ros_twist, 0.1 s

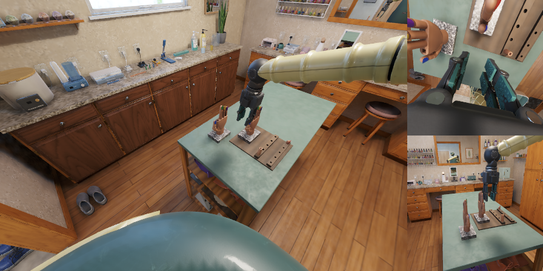R 676 261 225, 1 5 -100, -11 -99 -5, 34. Base. Camera 112 52 685, 54 45 -72, 64 -77 0

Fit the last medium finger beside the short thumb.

twist: {linear: {x: 0.009, y: -0.221, z: -0.175}, angular: {x: 0.00, y: 0.00, z: 0.00}}
gripper: {position: 0.034}
cmd_vel: {linear: {x: 0.000, y: 0.000}, angular: {z: 0.00}}
